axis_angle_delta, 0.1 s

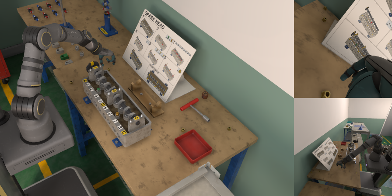R 527 240 46, 0 0 -100, 95 -31 0, 29, tips 13 10 105, 13 68 105, 5 36 62. Base. Camera -20 -934 1101, 39 58 -72, 84 -55 2

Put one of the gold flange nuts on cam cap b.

position: 0.1 0.0 -0.9; rotation: -0.06 -0.01 -1.00 1.0; gripper: 2.7; thumb: 0.0 0.3 0.0; index: 0.0 -0.3 0.0; middle: 0.0 0.0 0.0
base: 0.0 0.0 0.0
